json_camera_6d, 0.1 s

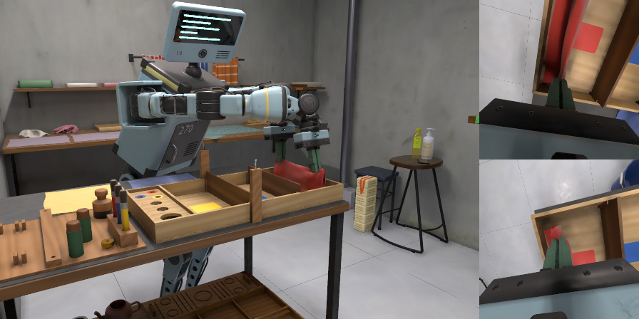R 248 30 1162, 15 99 -3, -86 12 -50, 3. L 153 -3 1319, 8 99 9, -86 11 -50, 3. Base. Camera 377, -1 -98 -21
{"right": {"position": [0.248, 0.030, 1.162], "rotation": [0.487, -0.101, -0.867, -0.860, 0.119, -0.497], "gripper": 0.003}, "left": {"position": [0.153, -0.003, 1.319], "rotation": [0.502, 0.044, -0.864, -0.861, 0.114, -0.495], "gripper": 0.003}, "base": [0.000, 0.000, 0.000]}

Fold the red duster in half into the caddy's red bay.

{"right": {"position": [0.239, 0.042, 1.158], "rotation": [0.491, -0.070, -0.868, -0.860, 0.118, -0.496], "gripper": 0.001}, "left": {"position": [0.143, 0.008, 1.315], "rotation": [0.502, 0.051, -0.863, -0.862, 0.117, -0.494], "gripper": 0.001}, "base": [0.000, 0.000, 0.000]}
